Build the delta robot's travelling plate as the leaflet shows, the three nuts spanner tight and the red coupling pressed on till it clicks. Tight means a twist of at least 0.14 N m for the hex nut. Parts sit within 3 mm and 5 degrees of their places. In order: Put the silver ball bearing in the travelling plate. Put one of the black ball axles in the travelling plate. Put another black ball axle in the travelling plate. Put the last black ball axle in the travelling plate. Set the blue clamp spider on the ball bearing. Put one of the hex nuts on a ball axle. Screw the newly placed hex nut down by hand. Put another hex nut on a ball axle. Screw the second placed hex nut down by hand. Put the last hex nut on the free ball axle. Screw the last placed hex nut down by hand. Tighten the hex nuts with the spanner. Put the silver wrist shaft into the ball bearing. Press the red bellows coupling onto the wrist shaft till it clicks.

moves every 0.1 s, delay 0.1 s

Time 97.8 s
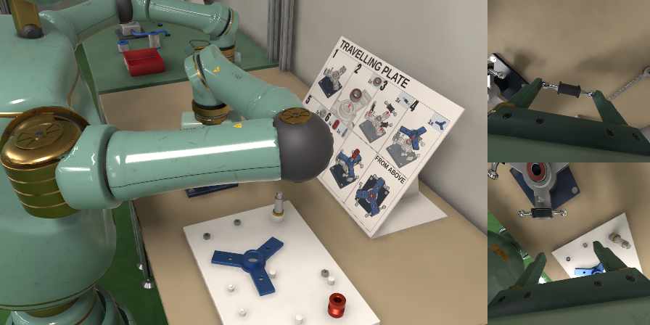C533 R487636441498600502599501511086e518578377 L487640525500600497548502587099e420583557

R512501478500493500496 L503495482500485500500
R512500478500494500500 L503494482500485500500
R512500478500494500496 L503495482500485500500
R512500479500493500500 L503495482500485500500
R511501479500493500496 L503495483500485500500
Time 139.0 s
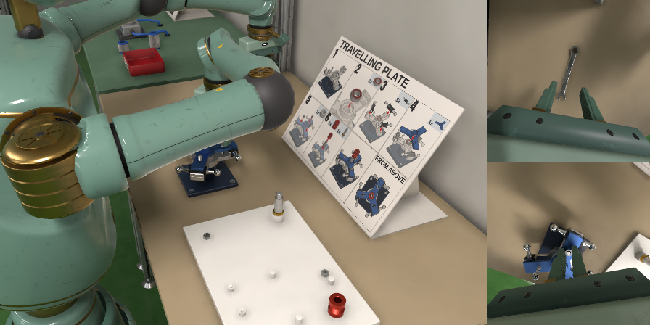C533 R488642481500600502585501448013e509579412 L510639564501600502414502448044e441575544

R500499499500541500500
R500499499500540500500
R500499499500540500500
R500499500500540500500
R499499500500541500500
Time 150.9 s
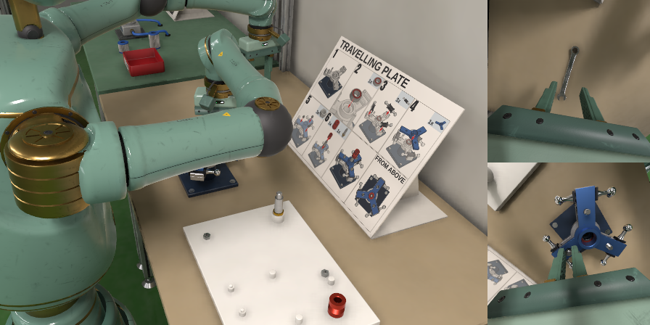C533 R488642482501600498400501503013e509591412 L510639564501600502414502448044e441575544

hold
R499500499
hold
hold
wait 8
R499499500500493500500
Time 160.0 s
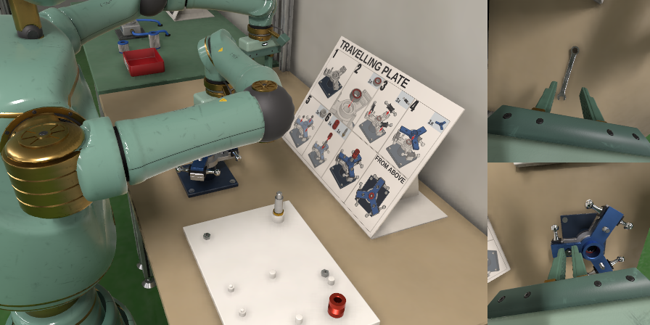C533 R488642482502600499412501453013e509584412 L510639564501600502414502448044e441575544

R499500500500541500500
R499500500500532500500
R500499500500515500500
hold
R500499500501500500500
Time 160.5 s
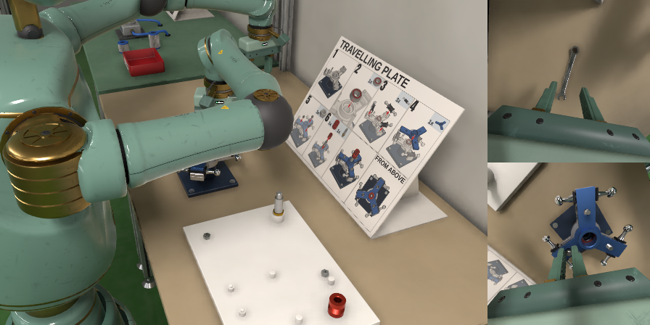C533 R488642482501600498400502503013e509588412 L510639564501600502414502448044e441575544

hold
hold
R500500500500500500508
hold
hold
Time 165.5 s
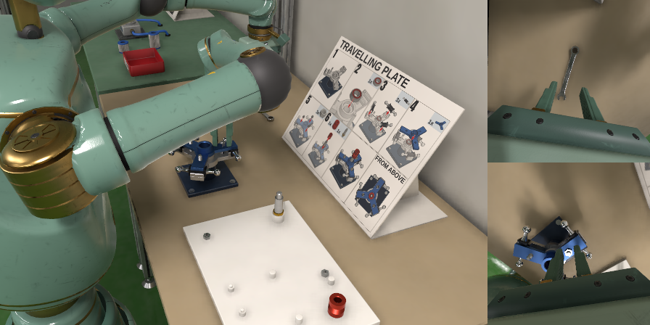C533 R488642480499600502600501497021e507571413 L510639564501600502414502448044e441575544

R500499500500500500496
hold
R500500499500500500497
hold
R500500499500500500497
hold
hold
hold
R499499500500500500497
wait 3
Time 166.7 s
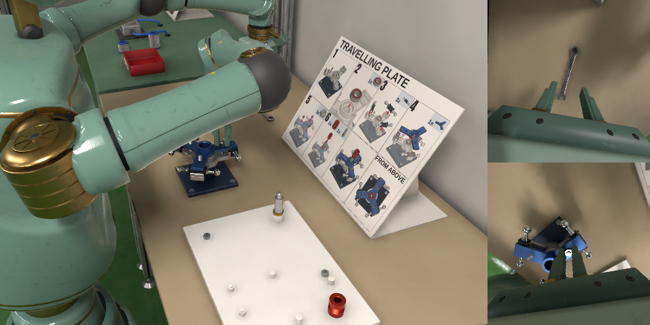C533 R488642481499600502600501497013e507571413 L510639564501600502414502448044e441575544

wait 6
R500499500500509500500
R500499499500525500500
R500499499500536499500
R500499499500540499500
R500500500501541500500
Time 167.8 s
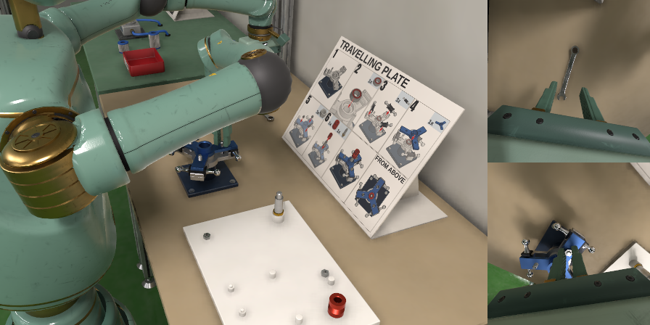C533 R488642481500600502592501460013e507572413 L510639564501600502414502448044e441575544

R500500500501541500500
R500500499500541500500
R500500499500541500500
R499500499500540500500
R499500499500540500500
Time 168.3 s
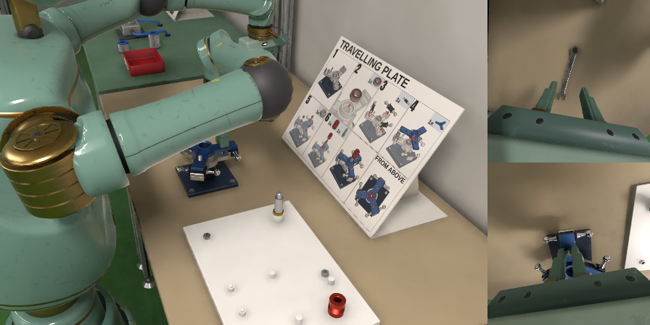C533 R487642481502600502540501408013e508575413 L510639564501600502414502448044e441575544

R499500499500541500500
R499500499500541500500
R499499500500540500500
R500499500500540501500
R499499500500540500500
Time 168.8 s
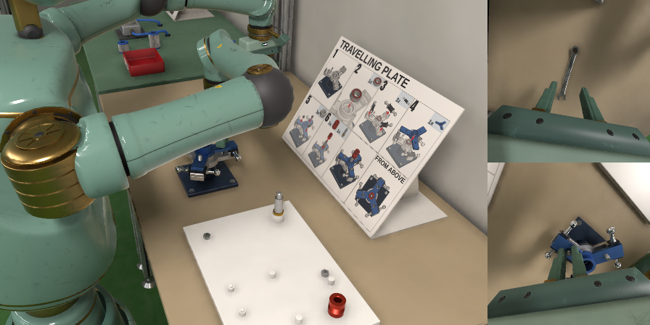C533 R487642481503600500467501406013e509578413 L510639564501600502414502448044e441575544

R500499500500541500500
R499499500501541500500
R499499500501540500500
R499499500500540500500
R500499500500540500500
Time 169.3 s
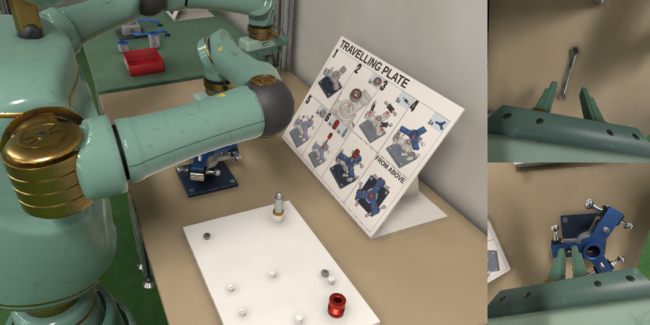C533 R488642482503600499412502453013e509582412 L510639564501600502414502448044e441575544

R500499500500541500500
R500499500501532500500
R500499500501516500500
hold
hold
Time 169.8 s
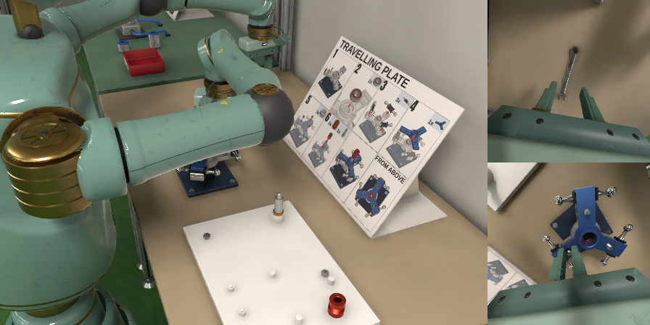C533 R488642482502600498400502504013e509586412 L510639564501600502414502448044e441575544

R500500500500500500509
hold
hold
R499499499
hold
hold
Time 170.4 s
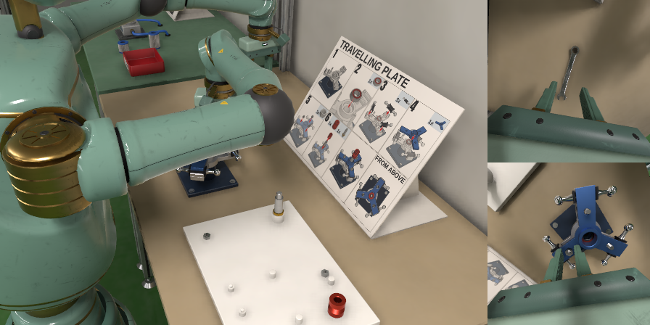C533 R488642482502600498400502504022e509586412 L510639564501600502414502448044e441575544

hold
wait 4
R499500500500493500500
R499500500500481500500
R499499500500472500500
R500499500500469500500
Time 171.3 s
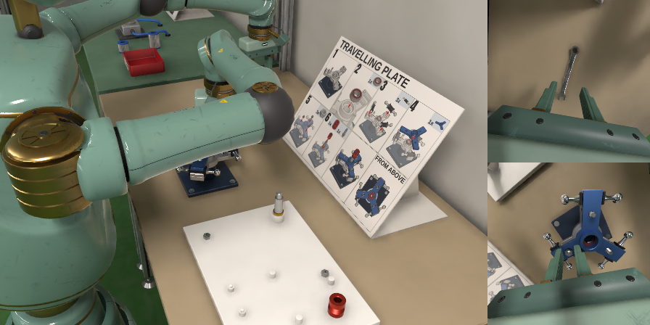C533 R488642482502600498401502486022e509585412 L510639564501600502414502448044e441575544

R500500500500468500500
R500499500500468500500
R499499499500469500500
R499499499500469500500
R500499499500468500500
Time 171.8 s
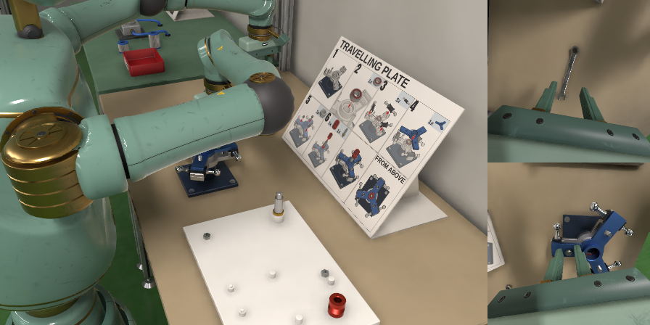C533 R487642482502600500429501429022e509581412 L510639564501600502414502448044e441575544

R500500500500468500500
R499500500500469500500
R499499500500469500500
R499499500500469500500
R500500500500469500500
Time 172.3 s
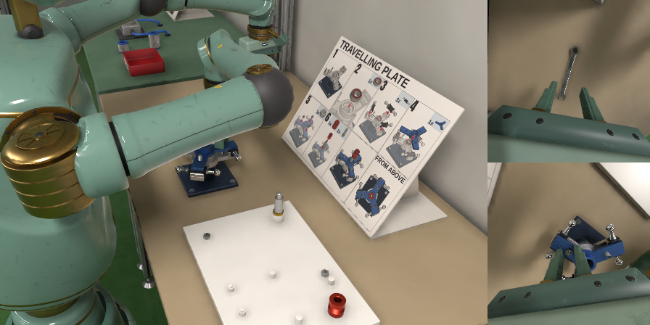C533 R487642481502600501474501403022e508578413 L510639564501600502414502448044e441575544

R500499500500469500500
R500499500501468500500
R499499499501468500500
R499500499500469500500
R500499500500469499500
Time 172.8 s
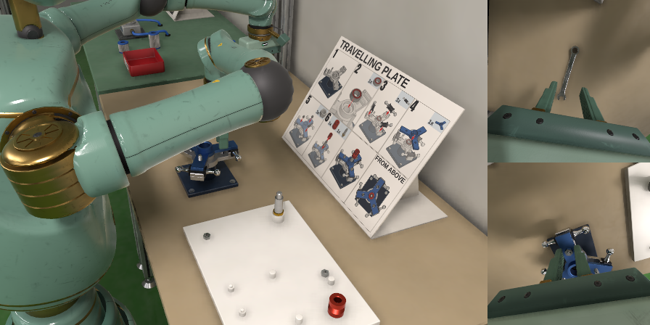C533 R487642481501600502532502405022e508575413 L510639564501600502414502448044e441575544

R500499500500468500500
R499499499500469500500
R499500499500469500500
R499500499500469500500
R500499500500468500500
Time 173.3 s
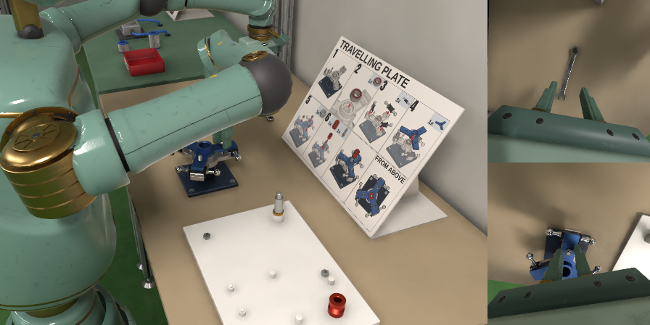C533 R487642480500600502582501442022e508572413 L510639564501600502414502448044e441575544

R500499500500468500500
R499499500500469500500
R499500500500469500500
R499500500500475500500
R500499500500488500500
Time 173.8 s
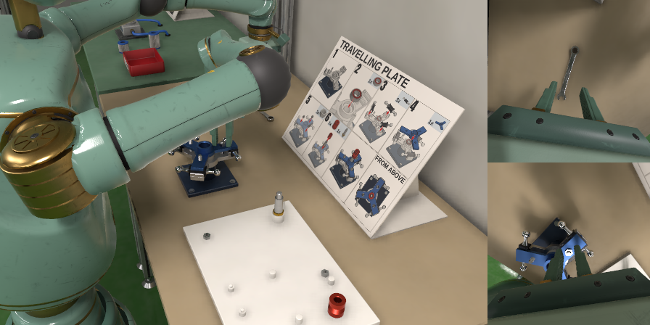C533 R488642481499600502600501490022e507571413 L510639564501600502414502448044e441575544

R500499499
hold
hold
hold
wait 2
R499500500500500500496
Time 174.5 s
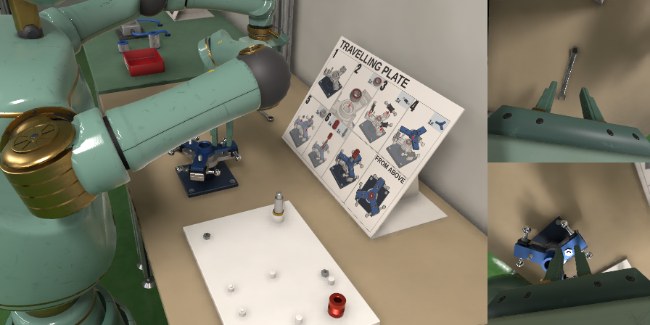C533 R488642480499600502600501496022e507570413 L510639564501600502414502448044e441575544

hold
R500499500500500500496
hold
R500499499500500500497
hold
R499500499500500500497
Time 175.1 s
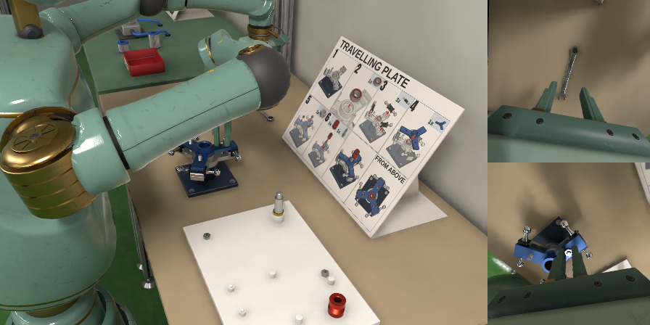C533 R488642481498600502600502496013e507570413 L510639564501600502414502448044e441575544

hold
R499500500500500500497
hold
hold
hold
hold
hold
R500499499
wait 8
R500499499500509500500
R500499500500525500500
R499500500500536499500
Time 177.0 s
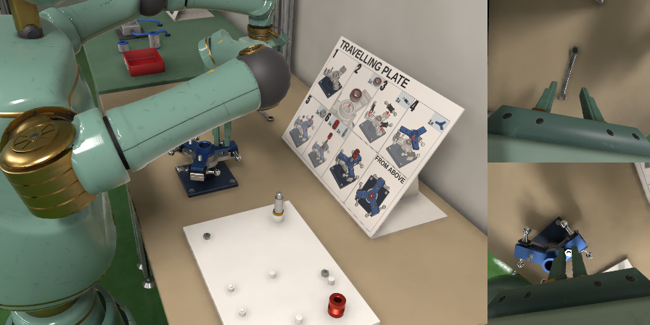C533 R488642481498600502600502491013e507571413 L510639564501600502414502448044e441575544

R499500500500540499500
R499500499500541500500
R499500499500541500500
R499500499500540500500
R499499500500540500500
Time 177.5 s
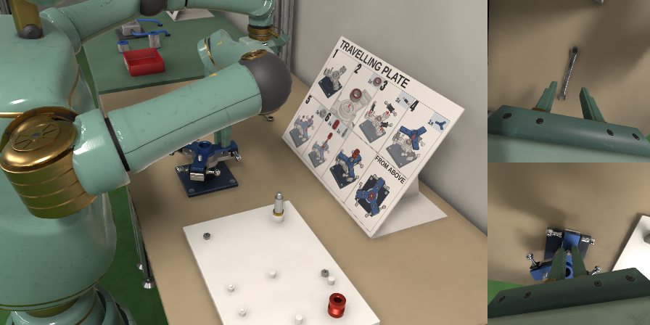C533 R487642481501600502570501428013e508573413 L510639564501600502414502448044e441575544

R500499500500541500500
R500499500500540500500
R500499500501540500500
R499499500501541500500
R499499500500541500500
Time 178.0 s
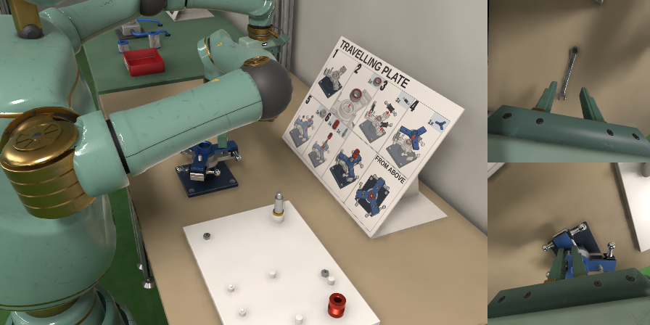C533 R487642481502600502503501400013e508575413 L510639564501600502414502448044e441575544

R499499500500541500500
R499499499500540500500
R499499499500540500500
R499499499500541500500
R499500500501541500500
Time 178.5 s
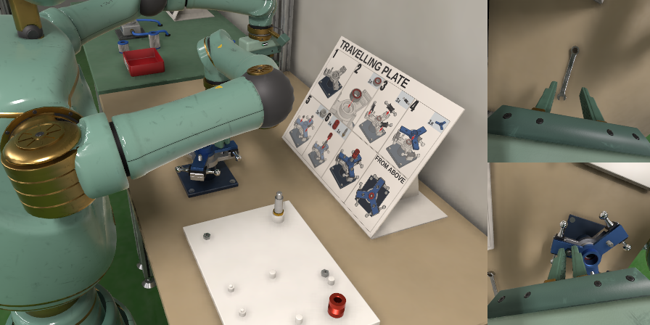C533 R487642482503600499429502430013e509579413 L510639564501600502414502448044e441575544

R499500500501541500500
R499500500500540501500
R500499499500540501500
R500499499500531500500
R500499499500516500500
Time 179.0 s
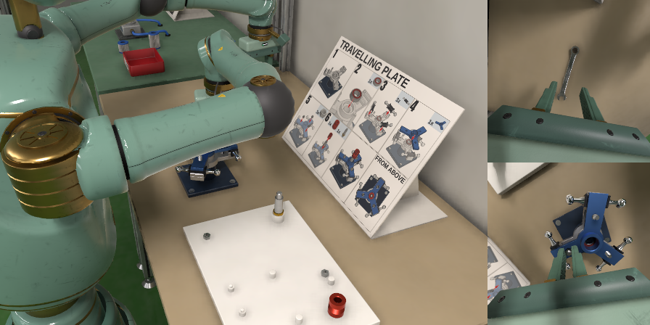C533 R488642482502600498401502489013e509583412 L510639564501600502414502448044e441575544

hold
hold
R500499499500500500509
hold
hold
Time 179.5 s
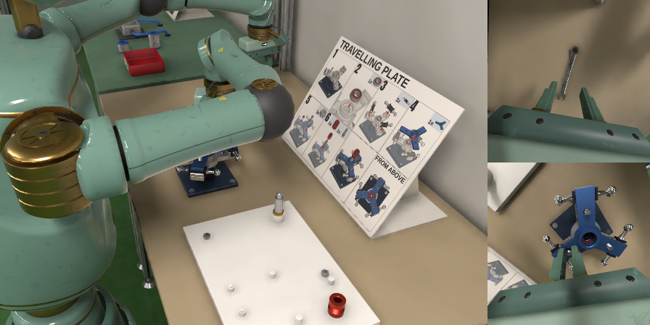C533 R488642482501600498400502504015e509584412 L510639564501600502414502448044e441575544

R499500500
hold
hold
hold
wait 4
R499499500500493500500
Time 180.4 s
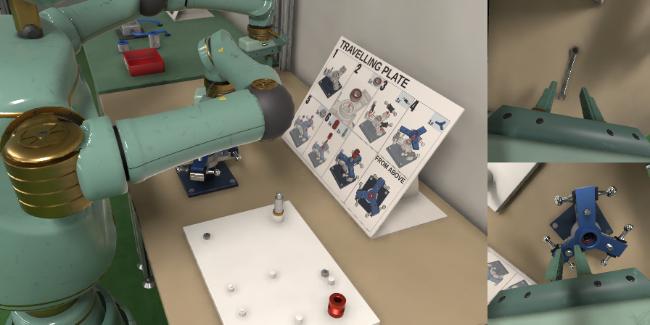C533 R488642482502600498400502504022e509584412 L510639564501600502414502448044e441575544

R499499500500481500500
R500499500500472500500
R500499499500468500500
R500500499500468500500
R499500500500469500500
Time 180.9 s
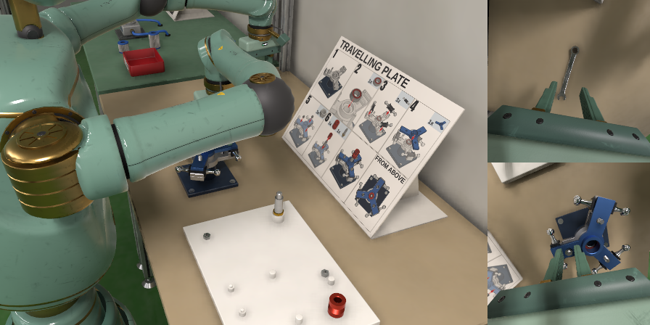C533 R488642482502600499407501463022e509581412 L510639564501600502414502448044e441575544

R499499500500469500500
R499499499500468500500
R500499499500468500500
R500499500500469500500
R500500500500469500500
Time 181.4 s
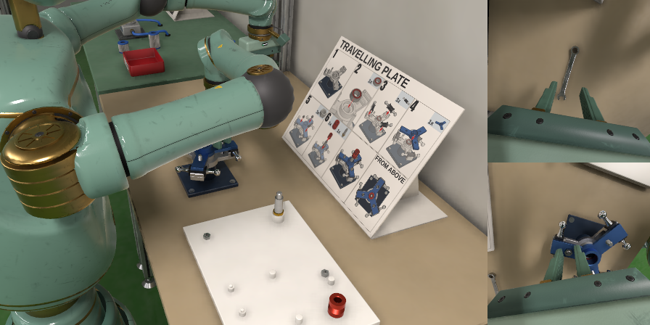C533 R487642481502600500443501418022e509578413 L510639564501600502414502448044e441575544

R499500500500469500500
R499499500500469500500
R500499500501469500500
R500500500500468500500
R499500500500468500500
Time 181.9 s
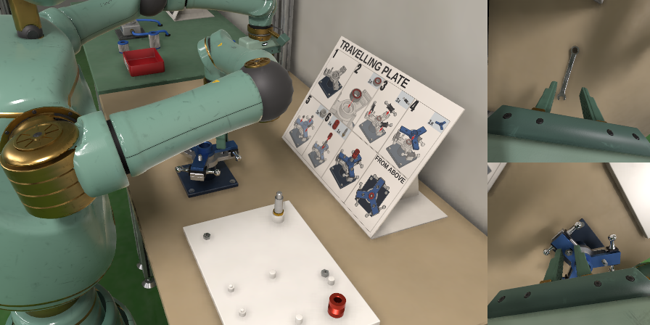C533 R487642481502600502497502400022e508575413 L510639564501600502414502448044e441575544

R499499500500469500500
R499499499500469500500
R499499499500468499500
R499499500500468500500
R500499500500469500500
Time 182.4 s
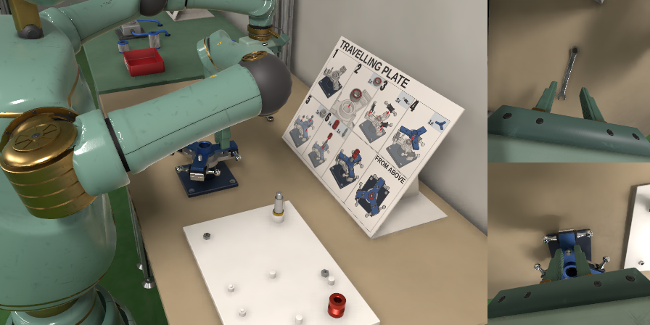C533 R487642481501600502553501415022e508573413 L510639564501600502414502448044e441575544

R500500500500469500500
R499500499500468500500
R499499499500469500500
R500499500500469500500
R500500500500469500500
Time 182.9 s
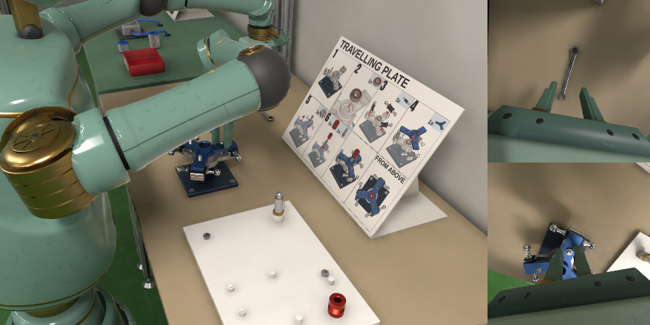C533 R487642480500600502591501457022e507571413 L510639564501600502414502448044e441575544

R499500500500468500500
R499499500500475500500
R500499500
hold
R500500499500500500500
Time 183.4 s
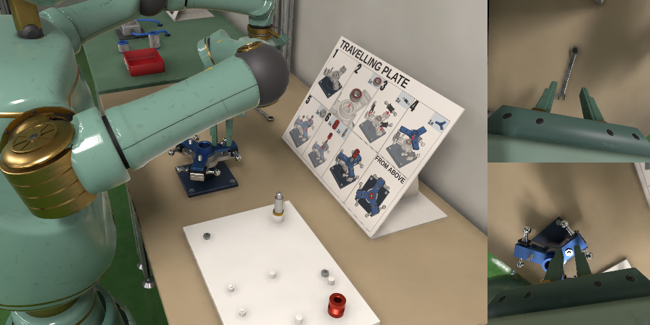C533 R488642481499600502600501496022e507569413 L510639564501600502414502448044e441575544

hold
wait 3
R500499500501500500496
hold
R499499499500500500496
hold
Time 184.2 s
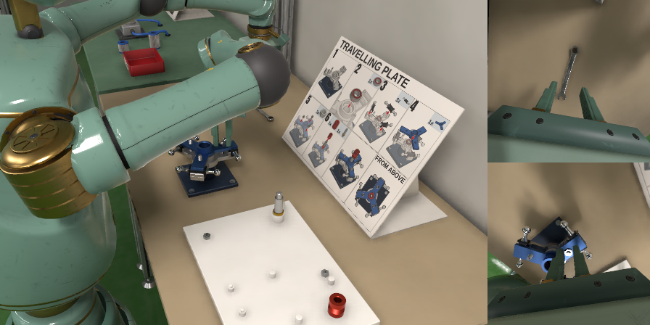C533 R488642481499600503600501496018e507570413 L510639564501600502414502448044e441575544

R500500500500500500497
R500500500
R500500500500500500497
hold
hold
hold
hold
hold
R499499500
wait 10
R499499500500506500500
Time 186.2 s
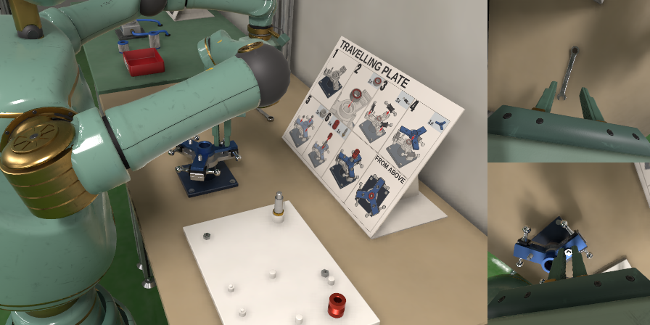C533 R488642480499600502600501496013e507569413 L510639564501600502414502448044e441575544

R499499500500517500500
R500499500500525500500
R500499500500529500500
R500499500500529500500
R500499500501529500500
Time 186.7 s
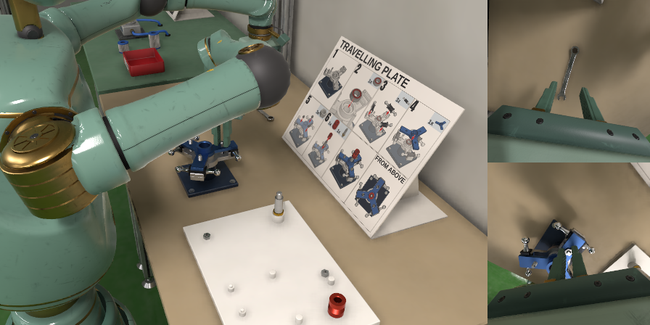C533 R488642480499600502594501465013e507570413 L510639564501600502414502448044e441575544

R499499500501522500500
R499499500500511500500
hold
hold
R500499500500499500509
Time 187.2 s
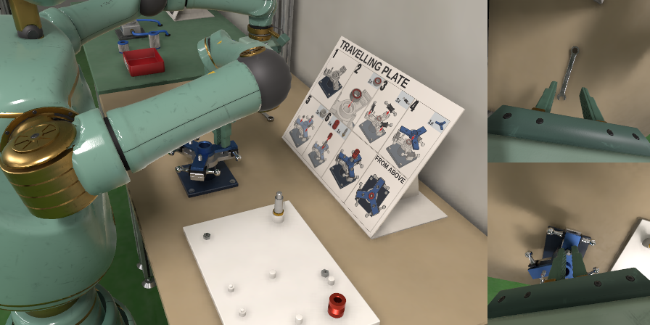C533 R487642481500600502578501438013e507571413 L510639564501600502414502448044e441575544

hold
R499500499
R499500499
hold
hold
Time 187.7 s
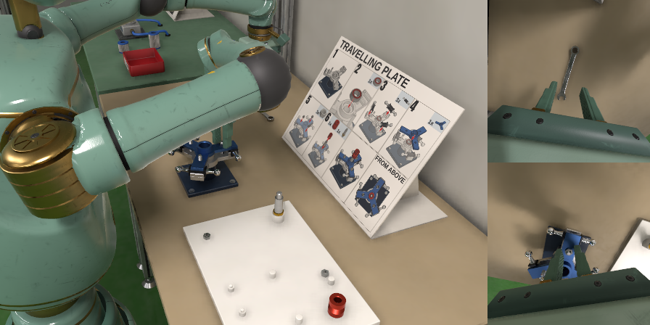C533 R487642481500600502579501439022e507571413 L510639564501600502414502448044e441575544

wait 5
R499500500500500500495
hold
R500499499500500500495
R500499499
R500499499500500500496
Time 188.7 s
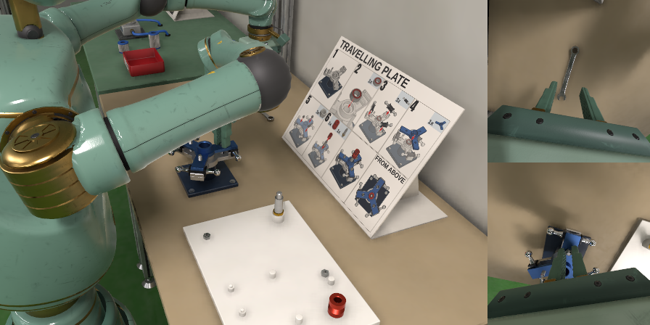C533 R487642481500600502579501439013e507571413 L510639564501600502414502448044e441575544

hold
R499499500
hold
R499499500500500500504
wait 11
R499499500501504500500
R499499500501510500500
R500499500500514500500
R500499499500516500500
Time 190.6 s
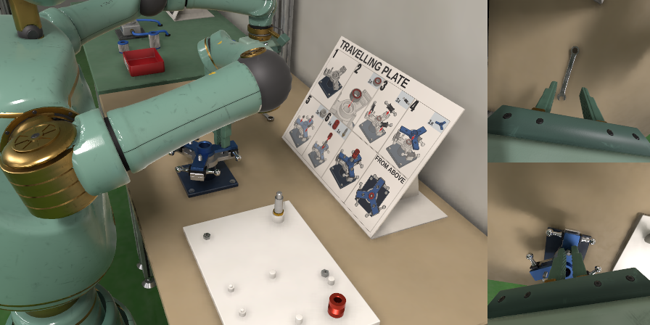C533 R487642481500600503573502431012e507571413 L510639564501600502414502448044e441575544

R500499499500516500500
R500499499500516500500
R499499500500516500500
R499499500500515500500
R499499500500515500500
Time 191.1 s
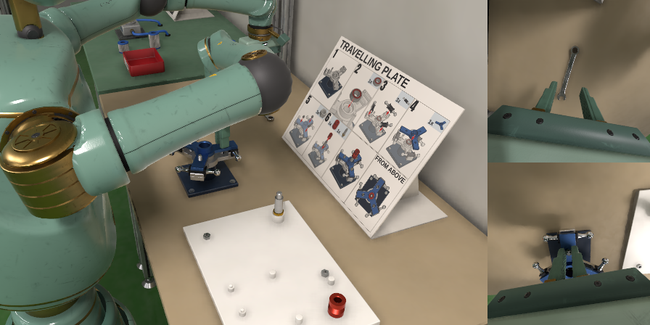C533 R487642481501600502550502413012e508572413 L510639564501600502414502448044e441575544

R500499499500516500500
R500499499501516500500
R500499499501515500500
R499499500500515500500
R499499500500516500500
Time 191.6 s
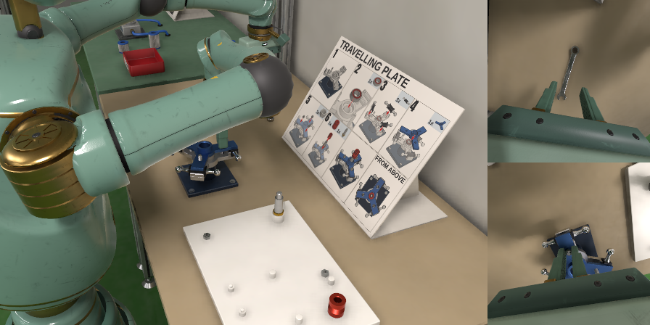C533 R487642481501600503523502403012e508573412 L510639564501600502414502448044e441575544

R499499500500516500500
R499499499500515500500
R499499499500515500500
R499499499500516500500
R499499500500512500500
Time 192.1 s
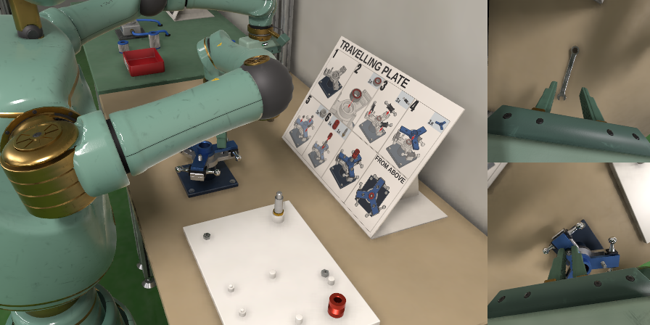C533 R487642481502600502494502400012e508574413 L510639564501600502414502448044e441575544

R499499500500506500500
hold
hold
R499499500501502500500
R499499500501512500500
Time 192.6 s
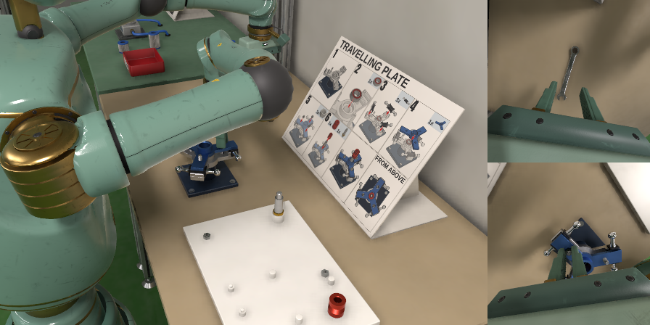C533 R487642481502600502484502401012e508575413 L510639564501600502414502448044e441575544

R499499500500524501500
R499499500500531501500
R499499500501532500500
R500499499501531500500
R500499499500531500500
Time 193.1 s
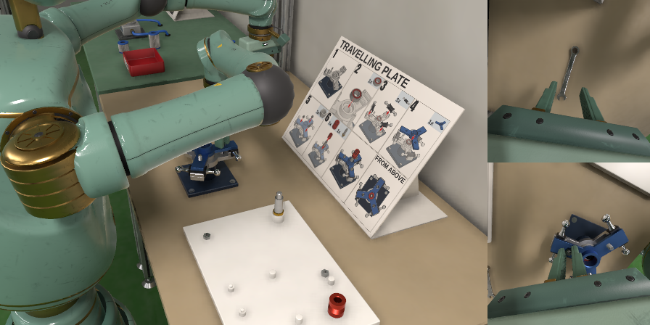C533 R487642482503600501442503418012e508577412 L510639564501600502414502448044e441575544

R500499499500532500500
R499499499500532500500
R499499500501531501500
R499499500501531501500
R500499499500531500500
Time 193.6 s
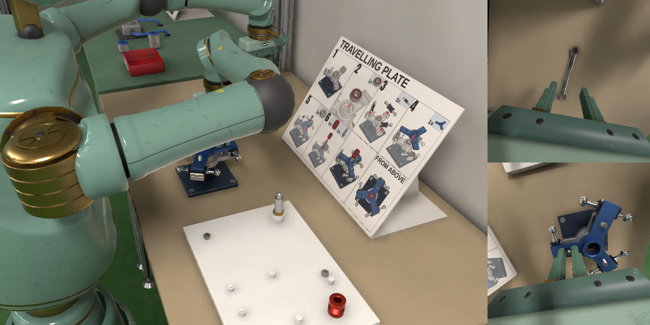C533 R488642482502600500407502464012e509580412 L510639564501600502414502448044e441575544

R500499499500529500500
R500499499500519500500
hold
hold
hold
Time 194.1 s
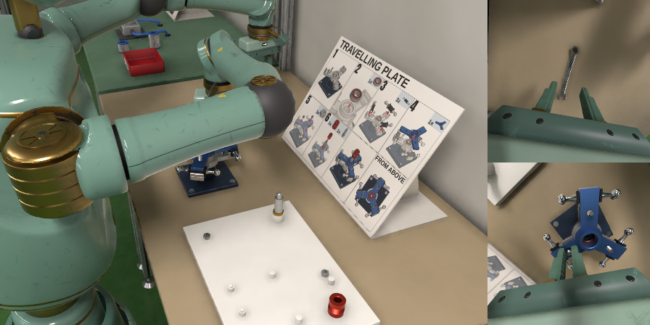C533 R488642482502600499400502497012e509582412 L510639564501600502414502448044e441575544

R500499499500500500515
R500499499500500500508
hold
R499500500
hold
hold
